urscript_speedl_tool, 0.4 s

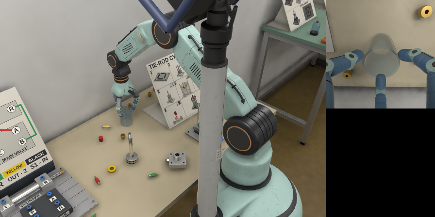R -176 838 1097, 0 100 0, -96 0 -28, 53, tips 0 -38 147, 34 19 147, -23 13 147. Base. Camera 916, 0 61 79, 100 0 0

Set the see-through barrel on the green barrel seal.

speedl(in_tool([0.000, -0.001, -0.014, 0.00, 0.00, 0.00]), a=5)
rq_move(192)
set_thumb([0.000, 0.014, -0.004])
set_index([-0.017, -0.011, -0.004])
set_middle([0.017, -0.010, -0.008])
set_base([0.000, 0.000, 0.000])
